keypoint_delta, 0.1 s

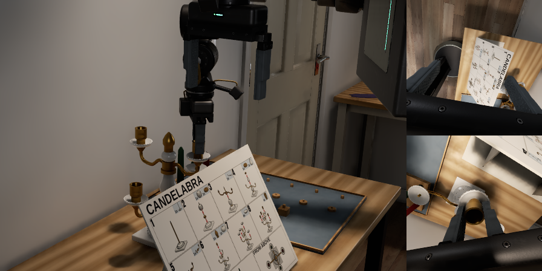R 1 444 1296, 0 100 0, 15 0 -99, 28. L 38 199 871, 0 100 0, -83 1 55, 110. Camera 1507, 1 31 95, 100 -3 0

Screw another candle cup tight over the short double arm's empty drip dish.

R501500500498500515503500486 L500500500
